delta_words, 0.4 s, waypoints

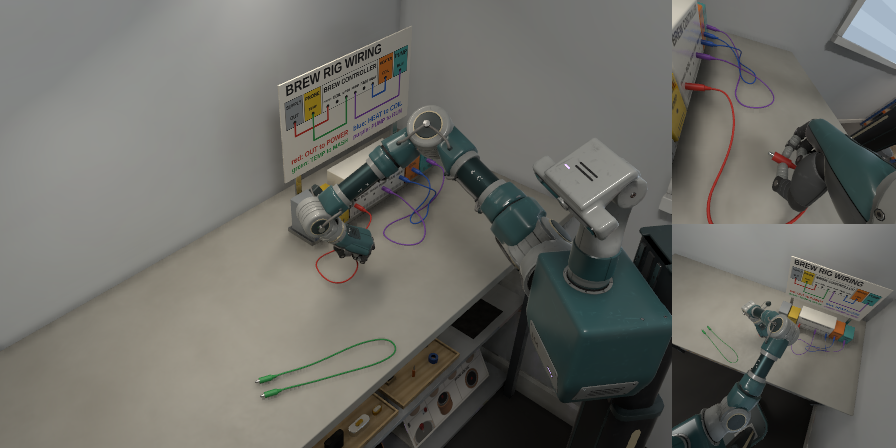R 34 1112 1287, -4 97 23, 98 0 17, 2, tips 18 34 106, 18 57 108, 6 45 63, -10 43 56, -22 42 50. Base. Camera 1161, -1 62 79, 100 1 0

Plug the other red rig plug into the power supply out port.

R left 5 down 6 away 35 ccw 25 close 2t500506497i501494497m500500500r500500500l501499501 B500500500
